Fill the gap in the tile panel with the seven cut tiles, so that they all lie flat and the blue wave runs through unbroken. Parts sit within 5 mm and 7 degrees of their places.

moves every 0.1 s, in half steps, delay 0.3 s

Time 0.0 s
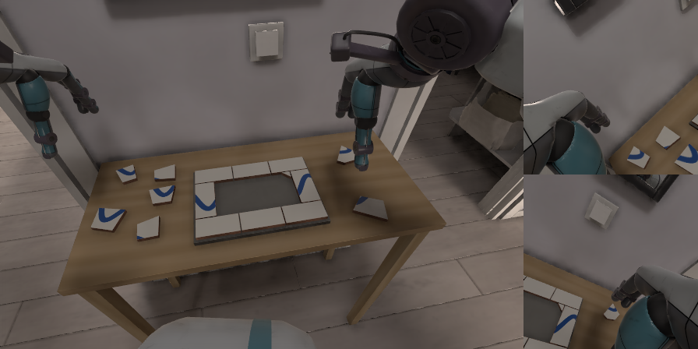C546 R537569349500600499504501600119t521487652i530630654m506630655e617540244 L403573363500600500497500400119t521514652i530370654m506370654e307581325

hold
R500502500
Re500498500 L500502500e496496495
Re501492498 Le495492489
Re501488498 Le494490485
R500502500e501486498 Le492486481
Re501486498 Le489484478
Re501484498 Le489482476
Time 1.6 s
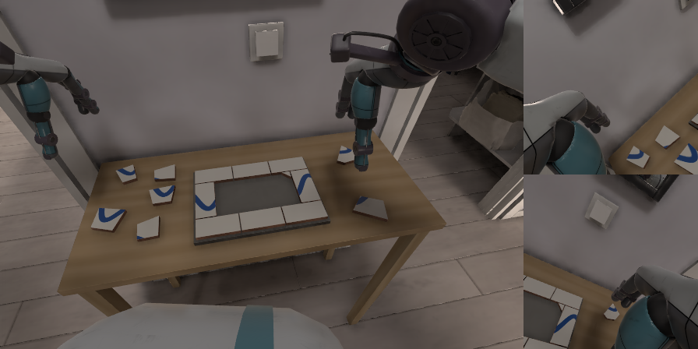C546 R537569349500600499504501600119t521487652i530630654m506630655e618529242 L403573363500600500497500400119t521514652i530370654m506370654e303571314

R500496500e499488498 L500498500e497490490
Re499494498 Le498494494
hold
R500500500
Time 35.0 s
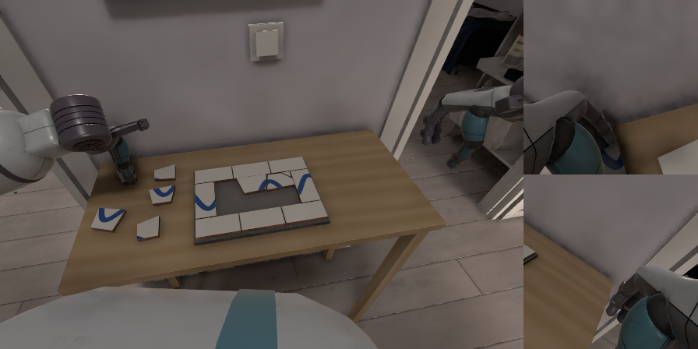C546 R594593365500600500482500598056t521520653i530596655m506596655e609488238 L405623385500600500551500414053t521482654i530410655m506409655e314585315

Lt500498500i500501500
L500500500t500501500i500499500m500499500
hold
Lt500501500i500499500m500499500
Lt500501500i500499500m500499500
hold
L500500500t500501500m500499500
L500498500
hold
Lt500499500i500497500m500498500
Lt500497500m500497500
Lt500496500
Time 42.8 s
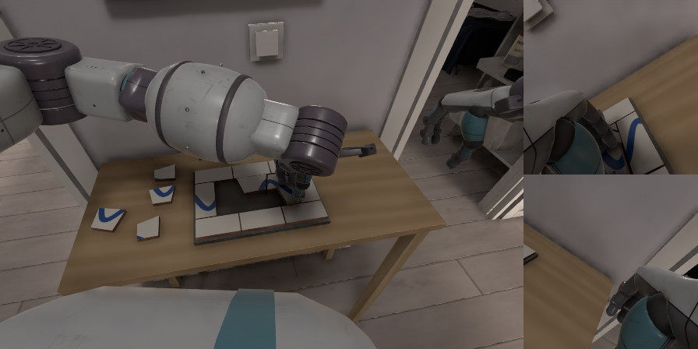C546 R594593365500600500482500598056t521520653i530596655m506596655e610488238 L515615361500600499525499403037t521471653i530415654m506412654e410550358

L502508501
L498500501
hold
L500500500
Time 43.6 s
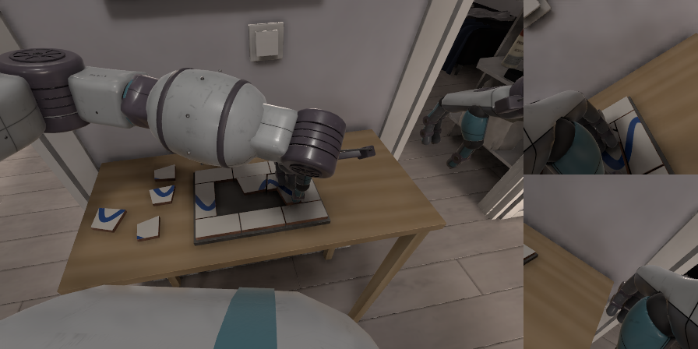C546 R594593365500600500482500598056t521520653i530596655m506596655e610488238 L514616361500600499525499403037t521471653i530416654m506412654e409552358

L500496500
L500494500
L500492500
hold
hold
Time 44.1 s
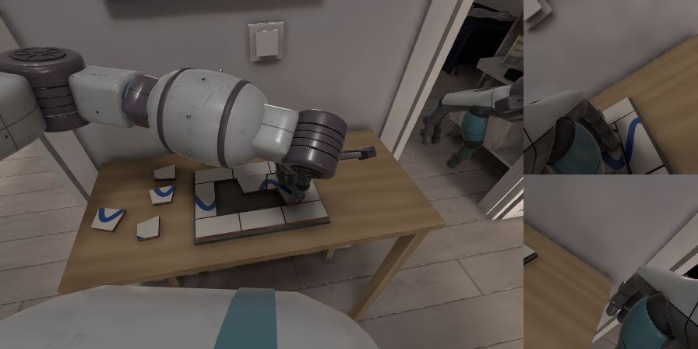C546 R594593365500600500482500598056t521520653i530596655m506596655e610488238 L514616361500600500525501403037t521471653i530416654m506412654e410551358

hold
L500500500500498500500
hold
L500500500500498500500
L501502502
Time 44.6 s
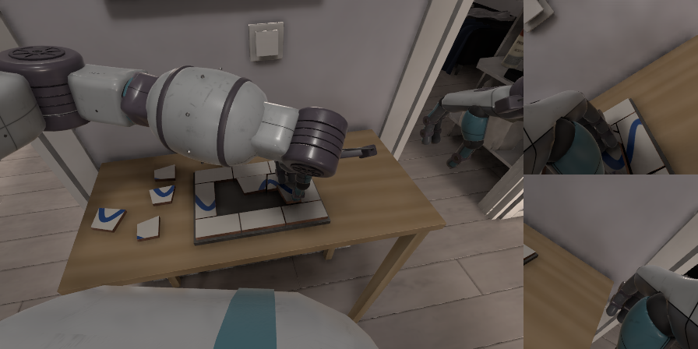C546 R594593365500600500482500598056t521520653i530596655m506596655e610488238 L514615362500600501526501403037t521471653i530416654m506412654e410551358

L501504502
L500508500
L500510500
L502510499
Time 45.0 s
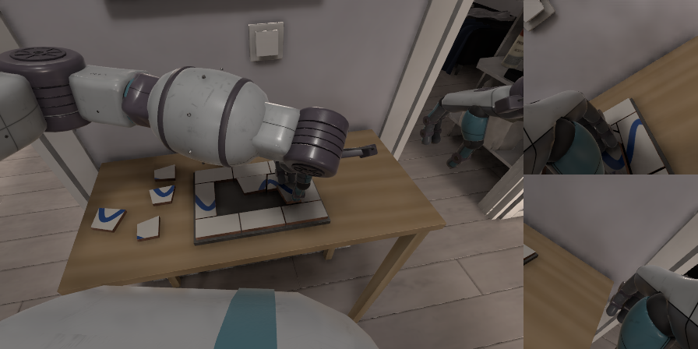C546 R594593365500600500482500598056t521520653i530596655m506596655e610488238 L514615362500600500527501404037t521471653i530416654m506412654e410552358

L504506499
hold
hold
hold
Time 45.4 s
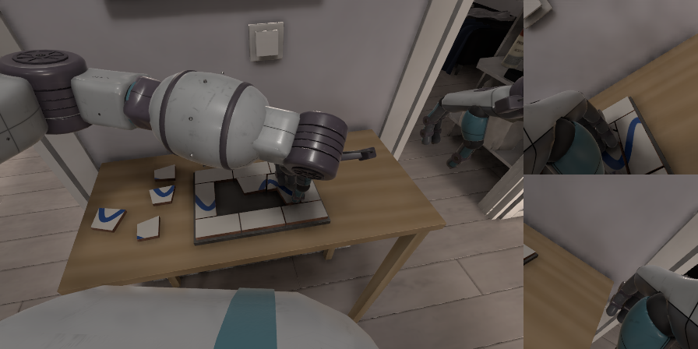C546 R594593365500600500482500598056t521520653i530596655m506596655e610488238 L515617362500600500527501404037t521471653i530416654m506412654e411553358

Lt501492499i500504499m500503499
Lt501498500i500499500m500500499
L500498500t500504500i500493500m500496500
L500496500t500507500i500491500m500495500
L500490500m500495501
L498484499e499484502
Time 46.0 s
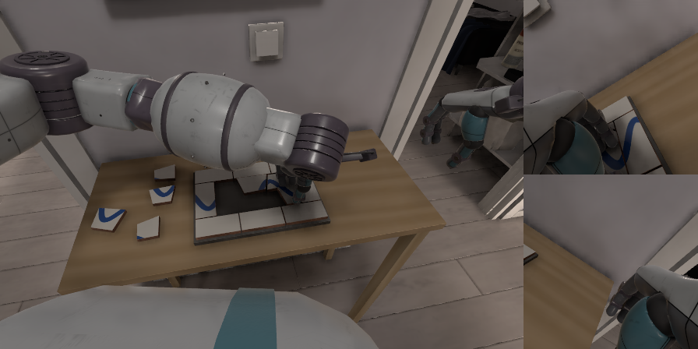C546 R594593365500600500482500598056t521520653i530596655m506596655e610488238 L515617362500600501527501404038t521471653i530415654m506411654e411553358

L493476498500504500500m500499500e492460507
L482472495500510500500e482440510
L457478488500524500500e443450511
L431486479500538500500e401466511
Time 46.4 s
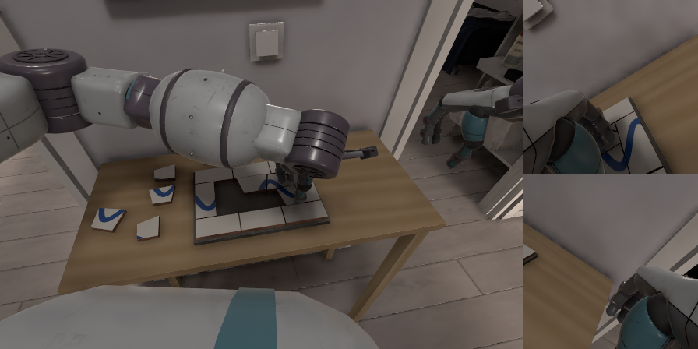C546 R594593365500600500482500598056t521520653i530596655m506596655e610488238 L515615361500600501526501404051t521477653i530406654m506406655e410548358

L409494475498550501500
L396498472498556501500e344494496
L391498470498560499500e328492482
L392500467498560499500e324484469
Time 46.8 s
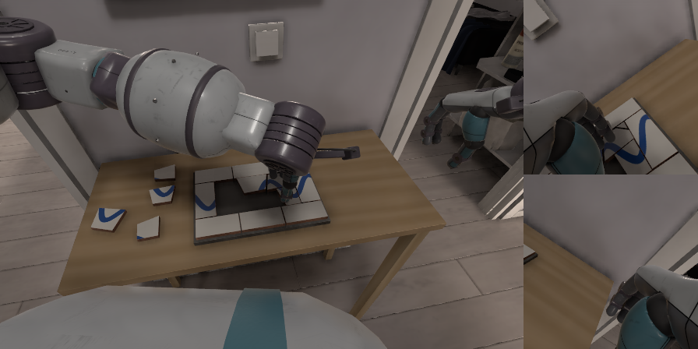C546 R594593365500600500482500598056t521520653i530596655m506596655e610489238 L504611358500600501505501400051t521478653i530406654m506406654e391540360

L392500467498560501500e326476455
L392500467498560501500e328478440
L392500467498562501500e330476425
L391500470496562501500e338468412
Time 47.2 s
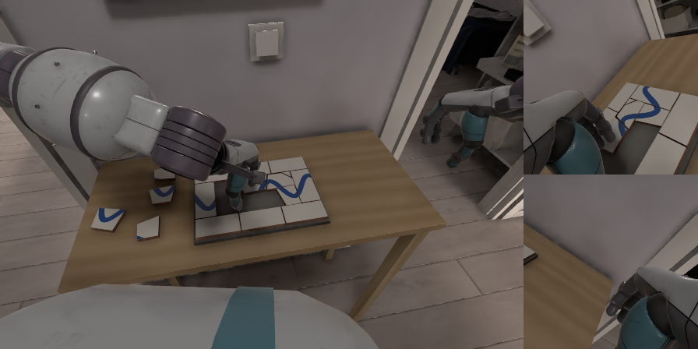C546 R594593365500600500482500598056t521520653i530596655m506596655e610488238 L481610352500600502461501408051t521478653i530406654m506406654e355536354

L391502470496560499500e352458402
L393500469496560499500e369454397
L402502473498554499500e396456403
L414504477498548499500e421460417
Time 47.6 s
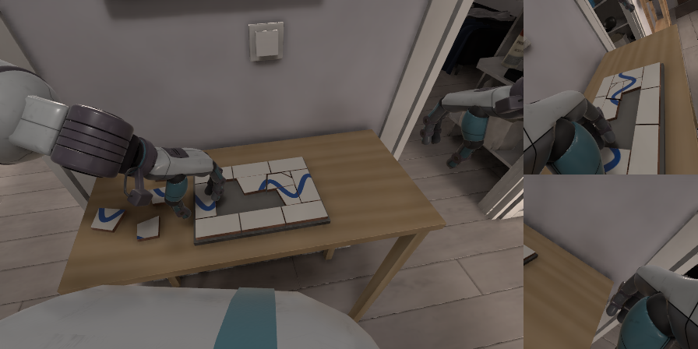C546 R594593365500600500482500598056t521520653i530596655m506596655e610489238 L457611345499600502423500436051t521478653i530406654m506406654e321529337

L437508485498536501500
L460512493498524501500
L479516498496512501500
L492512500
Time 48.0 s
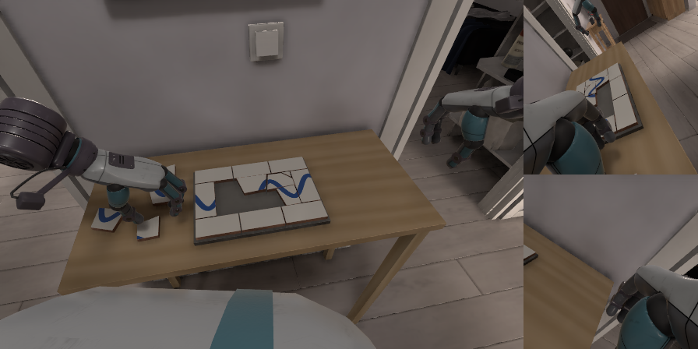C546 R594593365500600500482500598056t521520653i530596655m506596655e610488238 L437611339500600502405501470051t521478653i530406654m506406654e302522319

L500508500
hold
hold
hold
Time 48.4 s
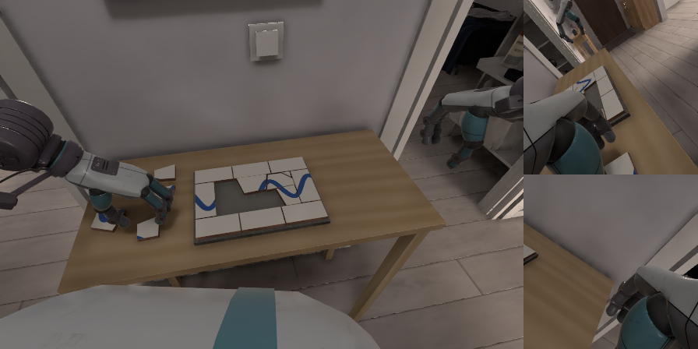C546 R594593365500600500482500598056t521520653i530596655m506596655e610488238 L433614338500600501403500477051t521478653i530406654m506406654e301522317

L494512502
L492524502
L495530504
L497530503
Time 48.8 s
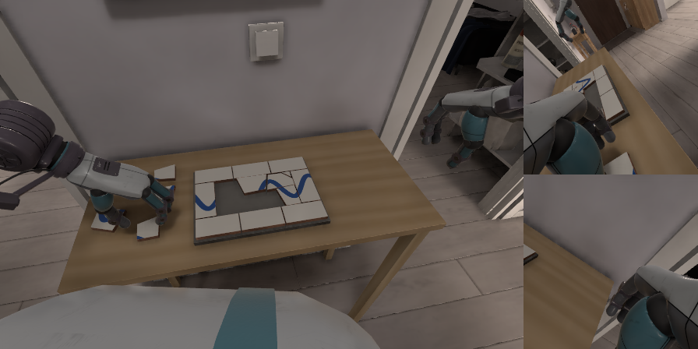C546 R594593365500600500482500598056t521520653i530596655m506596655e610488238 L433615338500600501403500477051t521478653i530406654m506406654e301522317

L498526501
L500516500
L500508500
hold
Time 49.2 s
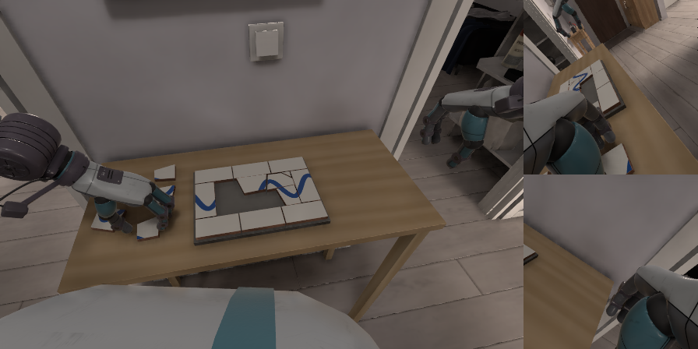C546 R594593365500600500482500598056t521520653i530596655m506596655e610488238 L432621338500600500403500477051t521478653i530406654m506406654e301526318

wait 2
Lt500497500i500502500m500503500
Lt500495500i500504500m500505500
hold
Lt500496500i500503500m500505500
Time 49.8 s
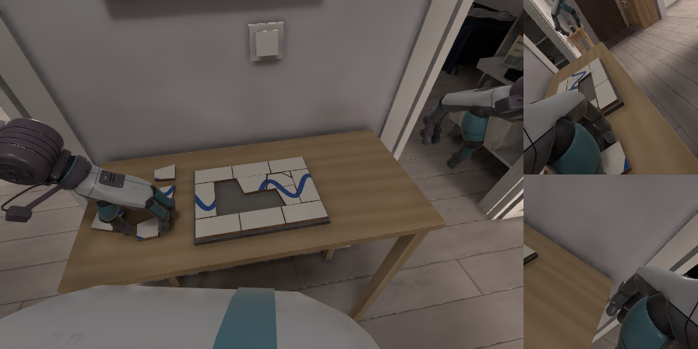C546 R594593365500600500482500598056t521520653i530596655m506596655e610488238 L432622338500600500403500477051t521478653i530406654m506406654e301527318

Li500503500m500505500
Lt500497500i500503500m500505500
Lt500497500i500503500m500499500
Lt500497500i500503500
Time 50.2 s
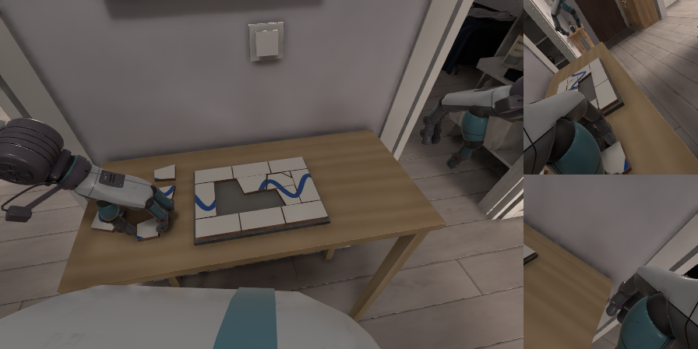C546 R594593365500600500482500598056t521520653i530596655m506596655e610488238 L432622338500600500403500477041t521473653i530411654m506412654e301527318

Lt500502500i500503500
Li500503500
Li500503500
Li500503500
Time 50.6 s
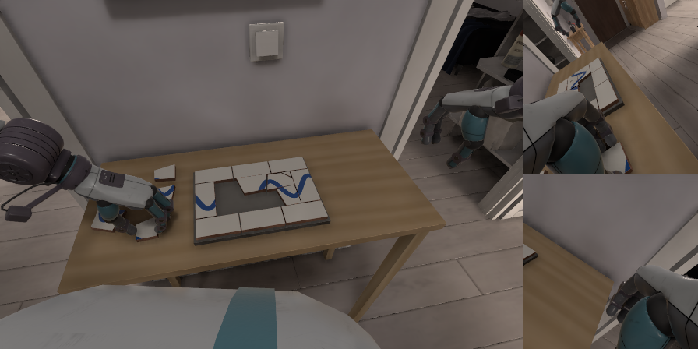C546 R594593365500600500482500598056t521520653i530596655m506596655e610488238 L432622338500600500403500477038t521471653i530415654m506412654e301527318

Li500504500
hold
L500500500i500504500
L500498500i500505500
hold
Li500505500
L500498500i500505500
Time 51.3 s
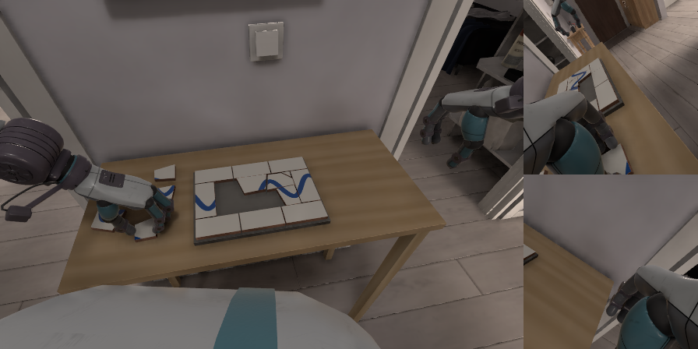C546 R594593365500600500482500598056t521520653i530596655m506596655e610488238 L432622338500600500403500477038t521474653i530419655m506412654e301527318

Li500505500
L500498500i500506500
L500496500i500506500
Li500506500
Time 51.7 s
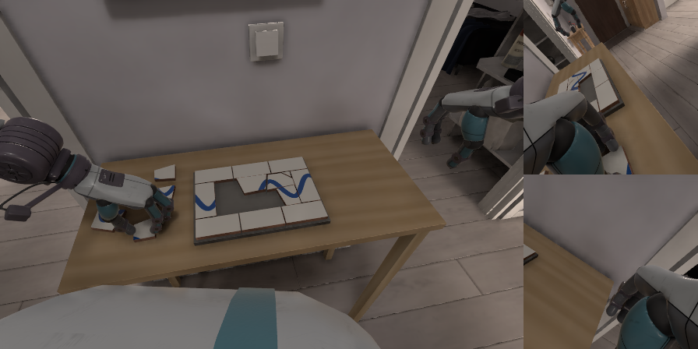C546 R594593365500600500482500598056t521520653i530596655m506596655e610488238 L432622338500600500403500477035t521473653i530425655m506412654e301527318

Li500506499
Lt500495500i500502499m500501500
Lt501490499i500504498m500504499
Lt500496500i500502500m500503500
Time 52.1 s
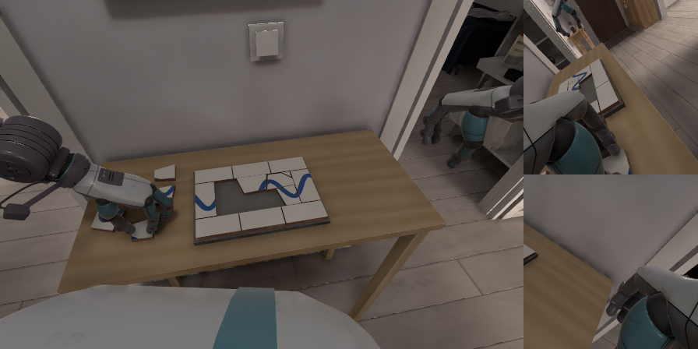C546 R594593365500600500482500598056t521520653i530596655m506596655e610488238 L432621338500600500403500477031t521473653i530432655m506412654e301526317

Lt500496500i500501501m500504500
Lt500497501m500504501
Lt500496500m500504500
Lt500495500m500505500
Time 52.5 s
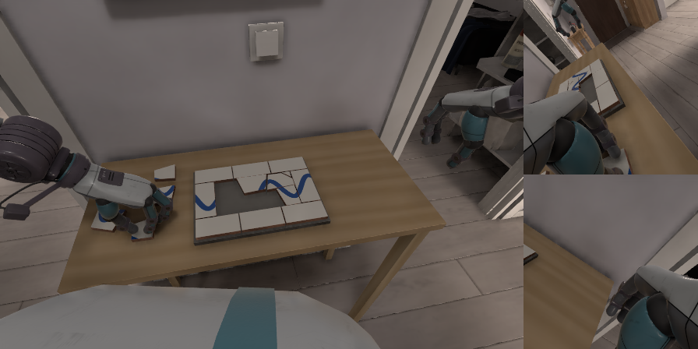C546 R594593365500600500482500598056t521520653i530596655m506596655e610488238 L432621338500600500403500477021t522467653i530436654m506415654e301526317

Lt500495500m500505500
Lt500499500i500487500m500502500
Lt500505500i500484501m500497500
L500498500t499509500i500482500m500492500
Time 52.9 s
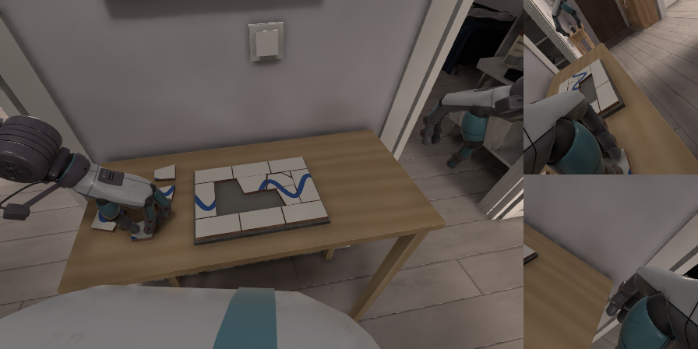C546 R594593365500600500482500598056t521520653i530596655m506596655e610488238 L432621338500600500403500477014t522462653i530436655m506421654e301526317

Lt500511500i500485500m500490500e505492503
L500496500t500511500i500487499m500489500
L500490500t500509500i500490500m500491500
L500484500i500495500m500495500
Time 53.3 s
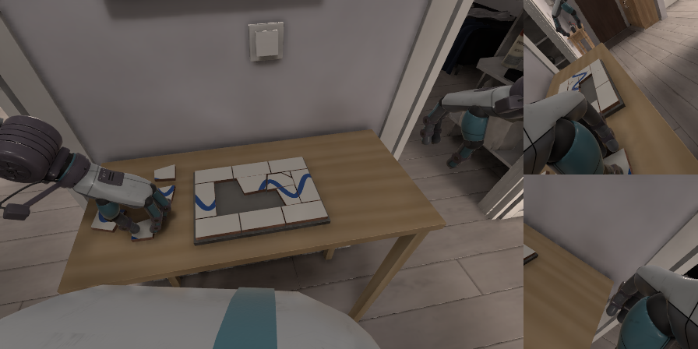C546 R594593365500600500482500598056t521520653i530596655m506596655e610488239 L432621338500600500403500477029t521467653i530418655m506417654e301526318

L502476499
L504474499
L504480501
L504486501
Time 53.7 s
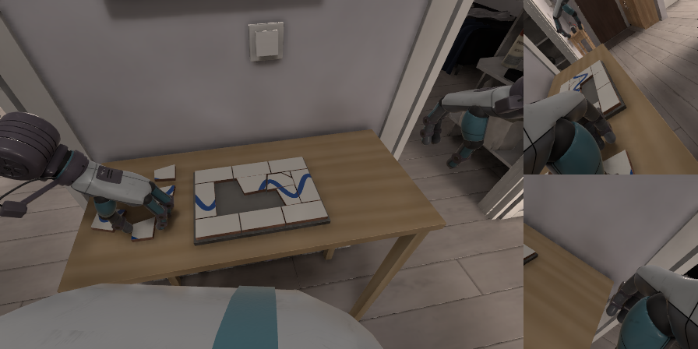C546 R594593365500600500482500598056t521520653i530596655m506596655e610488239 L432618338500600501403500477050t521477653i530407655m506407655e301524317

hold
hold
L498502501500502500500
L494500500500506500500
